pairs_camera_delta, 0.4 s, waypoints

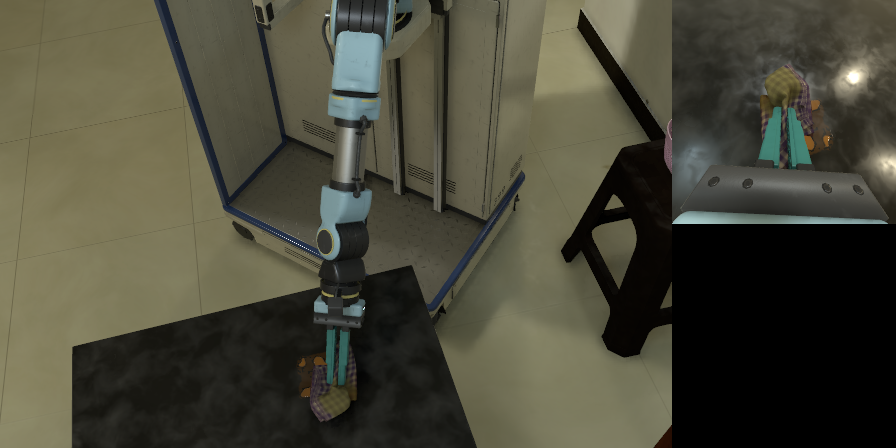R 1 264 1311, -4 98 20, -98 -8 18, 8. Camera 1950, -10 -62 -77

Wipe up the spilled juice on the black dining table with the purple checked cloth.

position x=-55 y=-9 z=+22 rotation rx=+0.2 ry=+0.1 rz=-0.1 grip=-1
